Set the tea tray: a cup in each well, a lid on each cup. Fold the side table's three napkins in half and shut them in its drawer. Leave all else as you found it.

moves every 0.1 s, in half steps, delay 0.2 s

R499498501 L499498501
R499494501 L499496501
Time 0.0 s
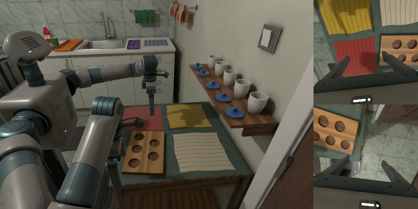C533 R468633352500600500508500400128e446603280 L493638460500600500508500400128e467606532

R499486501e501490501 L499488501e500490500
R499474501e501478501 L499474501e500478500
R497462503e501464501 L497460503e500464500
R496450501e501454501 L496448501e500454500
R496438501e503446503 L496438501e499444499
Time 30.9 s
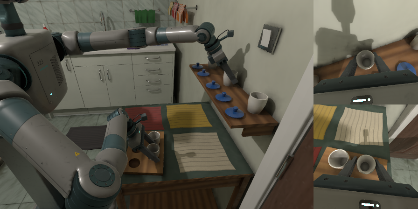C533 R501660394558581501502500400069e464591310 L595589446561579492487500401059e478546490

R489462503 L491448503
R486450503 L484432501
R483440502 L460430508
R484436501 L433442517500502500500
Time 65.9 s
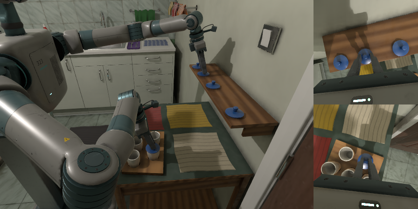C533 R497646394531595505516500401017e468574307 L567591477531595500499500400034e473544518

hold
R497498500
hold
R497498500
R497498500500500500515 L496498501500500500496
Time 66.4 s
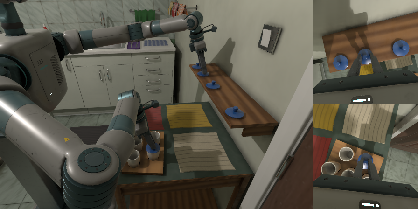C533 R497646394531595505516500401017e468574307 L567591477531595500499500400034e473544518

hold
L497498500500500500496
hold
L497498500500500500496
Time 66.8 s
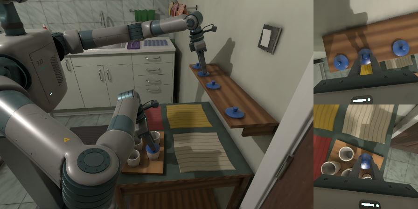C533 R497646394531595505516500401032e468574307 L567591477531595500499500400026e473544518

hold
L496498501500500500496
hold
L497498500500500500496
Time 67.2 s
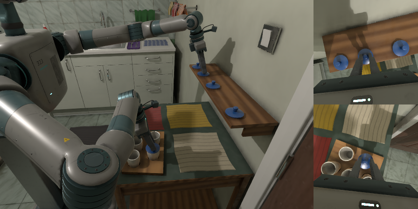C533 R497646394531595505516500401032e468574307 L567591477531595500499500400018e473544518

hold
L499498501500500500496
hold
hold
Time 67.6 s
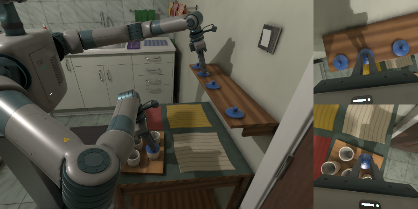C533 R497646394531595505516500401032e468574307 L567591477530595500499500400017e473544518

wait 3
L496498501
hold
hold
R497488503 L493484501
R497474503 L489470500
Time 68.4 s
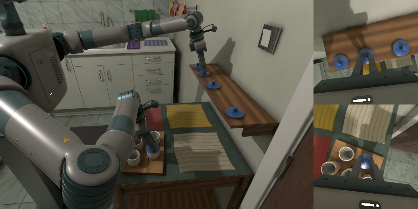C533 R497646394531595505516500401032e468574307 L567591478531595500499500400017e473544518

R499456501 L476454495
R503440497499500499505 L456448489500502500500
R517426492 L428460477499504499500
R531418487500502500500 L403478465500506500500
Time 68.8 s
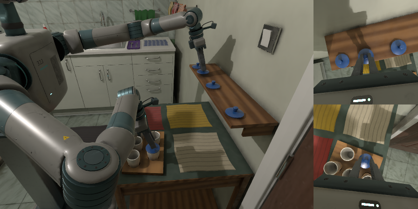C533 R497641394531595505516500401037e469571306 L564585477531595500499501400017e472542520

R547412480500504500500 L388502455500508500500e479512553
R556412477 L384518448499508501500e483520543
R563410473500504500500 L393536437499508501500e491522525
R566410473500504500505 L403550427
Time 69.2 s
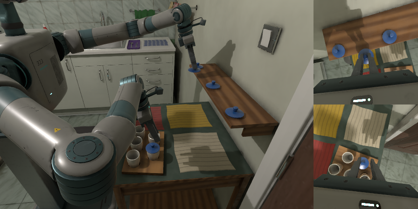C533 R504627391531595505515500401037e469562304 L548583470532595499495501400017e468543529

R564410472500506500500 L413562420500506503500
R563412470 L420566416500506503500
R563412470500504500500 L426566413500508503500
R564412472500504500500 L427566415499508501500
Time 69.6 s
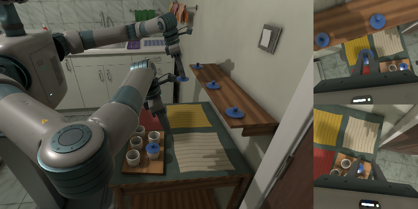C533 R515612386531595504512500401042e468554303 L533593458532595498492501400017e468548530

R566412473499504499500 L427564415
R567416475499504499505 L427566415499506501500
R573420480499504499500e511458520 L427566415499506501500
R580424485 L428568416500506500500
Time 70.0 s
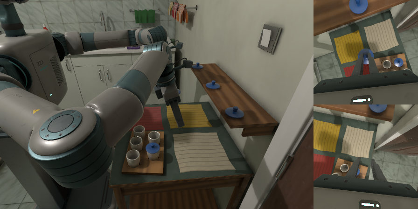C533 R526598382531595503510500401046e469547304 L521604443531595497488500401017e471555524

R588432491499504499500 L428568416500506500500
R593440499 L430570415500506500500
R599452508 L435572421499506501500
R602464514500502497503 L439574431497506500500
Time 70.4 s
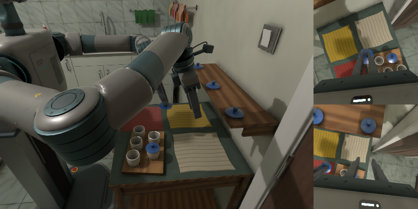C533 R540587379530595502508500400047e472540310 L510616429531595496485501401017e474562515

R603480518 L449578446e502550459
R603488521500502497496 L457580461499504499500
R594492521 L465578475
R584494519 L473574484
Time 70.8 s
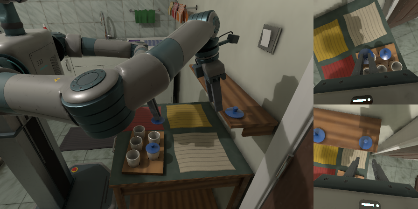C533 R558582382530595503508500400045e478538322 L501629418531595495482500402017e475570507

R565494516 L480562491
R545496512 L486548494
R524496508 L490530498
L493514498
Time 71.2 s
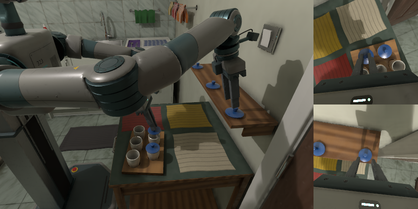C533 R570582384530595503507500400045e482536334 L498641416531595494481500402017e473578505

hold
hold
hold
hold
hold
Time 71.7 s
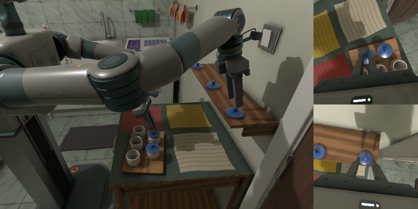C533 R572581384531595502507500400045e482536336 L497643416531595494481500402017e473580504

R497498503 L499496501
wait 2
R500508503500500500497 L500498500
R504518504500500500496
R507532504500498500496 L501500499
R508538506
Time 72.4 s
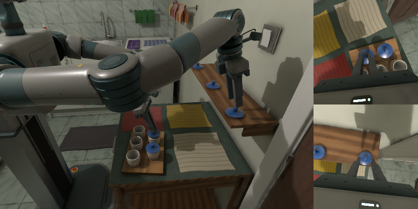C533 R572583385531595502507500400041e483537336 L497642416531595494481500402017e473579504

R508538506500498500496 L501500499
R507532504
R504520502
hold
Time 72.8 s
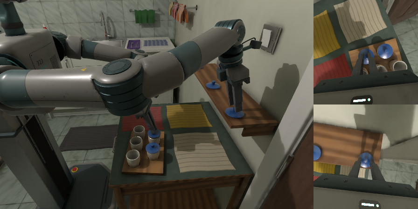C533 R574589385531595503508500400034e483540337 L498643415531595494481500402017e473580504

hold
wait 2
L499500501
L499504501
L499506501
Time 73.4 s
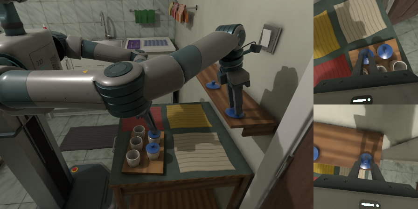C533 R575591385531595503508500400034e483541337 L498643415531595494481500402017e473580504

L499508501
L499508501
L497508503
L497506503
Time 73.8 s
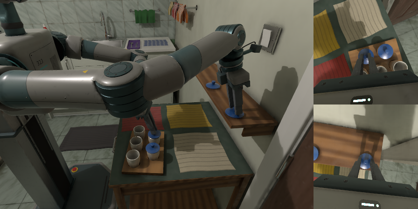C533 R575591385531595503508500400034e483541337 L498644415531595494481500402017e473581504

L496504501
hold
L497502500
L499502501
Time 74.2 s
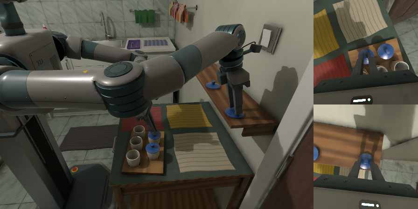C533 R575591385531595503508500400034e483541337 L498646415531595494481500402017e473581504

L499502501
L499502501
L497504500
L497506500
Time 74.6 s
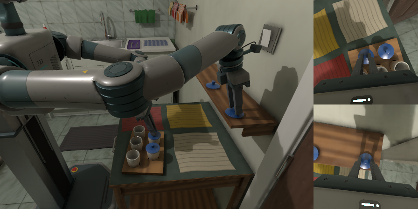C533 R575591385531595503508500400034e483541337 L498646415531595494481500402017e473582504

L499498501
hold
hold
hold
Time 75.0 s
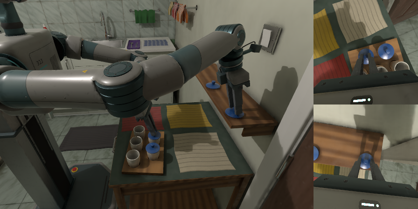C533 R575591385531595503508500400034e483541337 L498646415531595494481500402017e473582504

hold
hold
R496496501500500500496 L497498500500500500515
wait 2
R497498500500500500496
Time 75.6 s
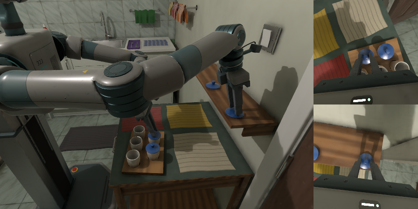C533 R575591385531595503508500400030e483541337 L498646415531595494481500402032e473582504

hold
R499498501500500500496
R497498503
R497498503500500500496
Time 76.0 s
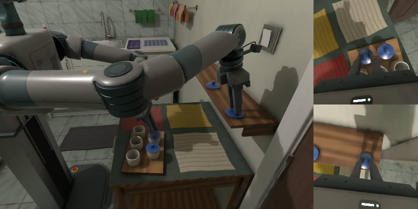C533 R575591385531595503508500400022e483541337 L498646415531595494481500402032e473582504

hold
R496498501500500500496
hold
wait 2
R497498503499500499496
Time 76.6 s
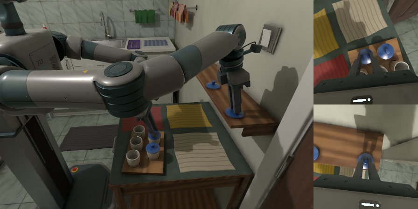C533 R575591385531595503508500400017e483541337 L498646415531595494481500402032e473582504

hold
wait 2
R496486501 L497488503
R492472500 L497476503
R482456498 L498458504
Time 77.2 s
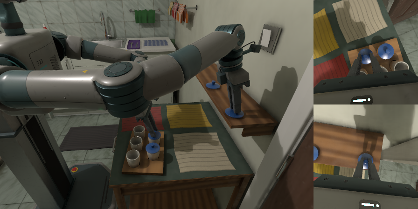C533 R575591385531595502508500400017e483541337 L498646415531595494481500402032e473582504

R466448494 L500442506500500500505
R437456483500502500500 L511428520
R411474474 L522422534500498497500
R390492469501504501500 L533422549
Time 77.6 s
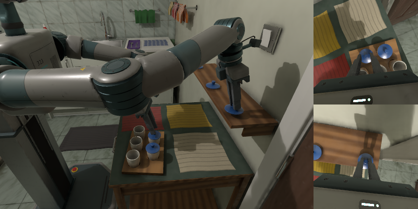C533 R572584385531595502508500400017e482538333 L498639416531595494481500402037e474577505

R383504470 L540420556
R379520477500504503500 L544422560500498497500e496444551
R381534486500504503500 L547422563500498497504
R386550496 L547422563500496497500
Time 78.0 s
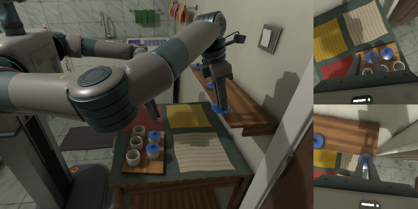C533 R555583380532595502506500400017e475539316 L504626423532595494482500402037e473569513

R391560502500504503500 L548420565
R392566506 L548420565500498497500
R392566509 L548420565500498497500
R394566510500502503500 L548420565500498497500
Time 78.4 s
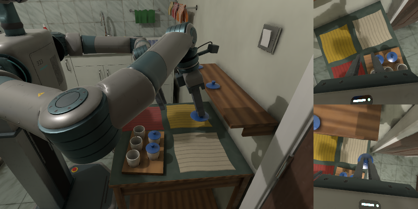C533 R536591379532595501504500400017e470544306 L512613434533594495484500401041e472560521

R396564510501504501500 L551420565499498496505
R396568510 L552422561499498496500
R395570509 L558426558
R395570509500502503500 L563430548500498497500
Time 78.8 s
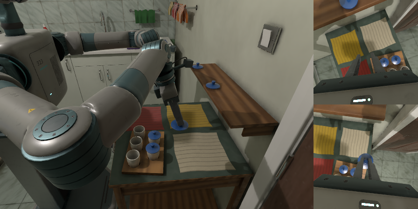C533 R519602380532595501502500400017e466550300 L521600444535594495485500401046e469553527

R397570508500504503500 L573432538e502456493
R398566509 L583438523500498497500
R398566509e494536494 L592444506500498497500
R401566509500502500500e497540500 L596460488500498497500
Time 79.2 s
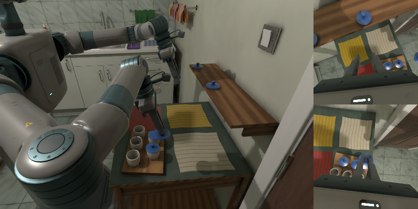C533 R502615381531595500501500400017e464556298 L532589452536593495485500401046e469546528

R408568508e498544504 L598474473
R418570507e498548504 L597488463
R429568507500502503500 L594494457
R442566509 L583496459
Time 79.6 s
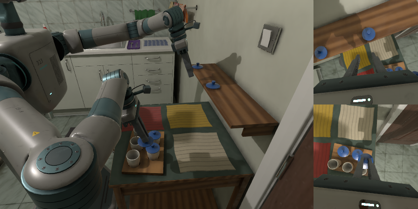C533 R486626382532595500499500400017e464563298 L548582450536593495486500401046e473542516

R450564509 L570496463
R463554508 L552496473
R473540506 L536496480
R484522507 L519498488
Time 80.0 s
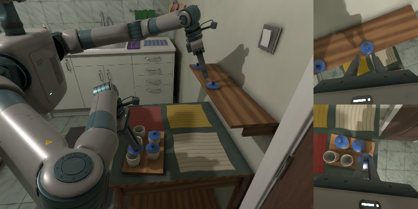C533 R477638383531595500498500400017e464572300 L562582443536593495486500401046e477540501

hold
R496502504
hold
hold
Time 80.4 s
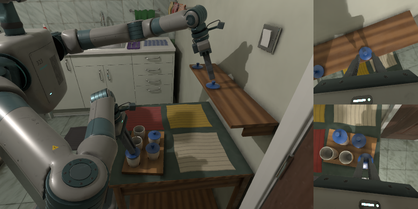C533 R475642384531595500499500400017e464574301 L566582441537593495487500401046e477540497

hold
L501506501500500500496
R497500503 L507518502
R498502504 L513530502500500500496
R498504504 L516536502
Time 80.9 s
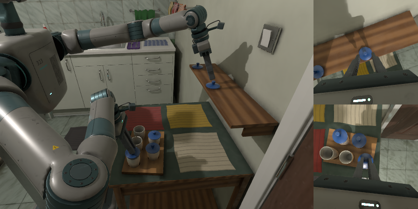C533 R475642384530595500499500400017e464574301 L567582441537593495487500401042e477540497

R498504504 L517534500500498497496
L513530499
R497500503
L500508500500500500500
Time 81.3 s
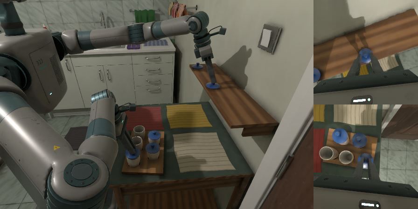C533 R475643385530595500499500400017e464575301 L570588441537593495487500401034e478544495

R497498503
hold
L497498503
hold
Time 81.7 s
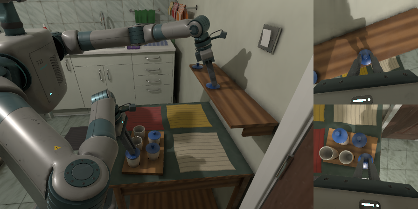C533 R475643385530595500499500400017e464575301 L570590440537593495487500401034e478544494

R497500503
R497504503
R497508503
R499510501
R499508501
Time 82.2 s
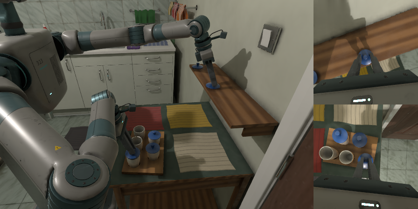C533 R475644385530595500499500400017e464576301 L570591441537593495487500401034e478544494

hold
hold
R499500501
R499502501
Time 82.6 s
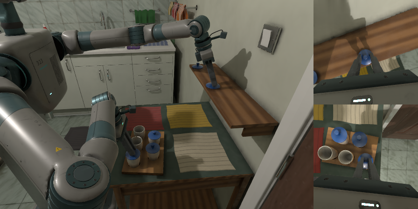C533 R475645385530595500499500400017e463577301 L570591441537593495487500401034e478544494

hold
R499502501
R497502503
R497502503
R497504503
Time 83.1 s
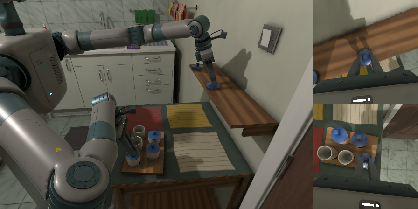C533 R475646385531595500499500400017e463577301 L570590441537593495487500401034e478544494

R499498501
hold
hold
hold
hold
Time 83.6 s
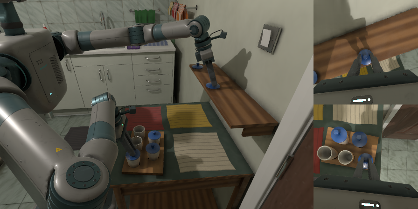C533 R475646385530595500499500400017e463577301 L570591441537593495487500401034e478544494

hold
R497498503500500500515 L497498503500500500496
hold
L497498503500500500496
hold
L496496501500500500496
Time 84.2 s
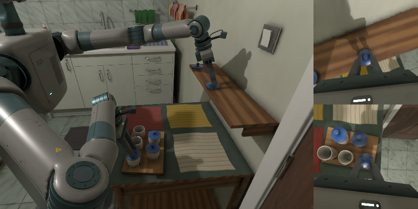C533 R475646385530595500499500400032e463577301 L570591441537593496487500401026e478544494

hold
L496498501500500500496
hold
L497498503499500499496
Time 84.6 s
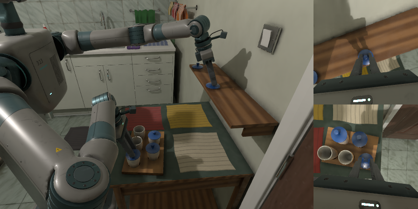C533 R475646385530595500499500400032e463577301 L570590441537593496487501401018e478544494

L497498503
L497498503500500500496
L497498503500500500500
hold
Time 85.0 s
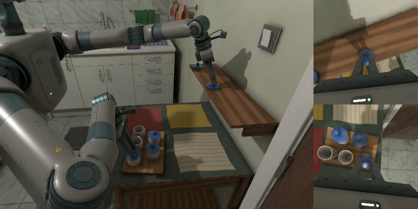C533 R475646385530595500499500400032e463577301 L570590441538593495487500401017e478544494

hold
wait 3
L494498503
hold
hold
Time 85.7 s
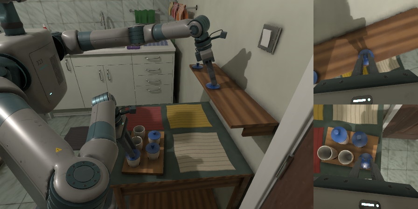C533 R475646385530595500499500400032e463577301 L570590441537593495487500401017e478544494

hold
L497496503
R499494501 L496486501
R499490501 L493472501
R497484500499500501500 L483456500
